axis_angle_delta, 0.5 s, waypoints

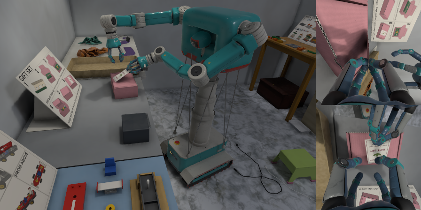R 566 -207 942, -10 13 -99, 85 53 -1, 43, tips 0 -28 123, 28 0 123, 0 28 123, -28 0 123. L 512 -162 888, 81 -39 -44, 59 58 57, 1, tips 0 7 123, 7 0 122, 0 -8 123, -6 0 123. Base. Camera 928 914 1365, -43 -73 -54, -87 49 3

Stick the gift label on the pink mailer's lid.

right position: 2.0 0.8 -0.9; rotation: 0.21 0.85 0.49 2.0; gripper: 4.3; thumb: 0.0 0.0 -0.1; index: 0.0 0.0 0.0; middle: 0.0 0.0 0.0; ring: 0.0 0.0 0.0
left position: -0.2 0.0 -2.6; gripper: 0.0; thumb: 0.0 -0.7 -0.4; index: -0.8 0.0 -0.4; middle: 0.1 1.1 -0.6; ring: 1.3 0.0 -0.8
base: 0.0 0.0 0.0
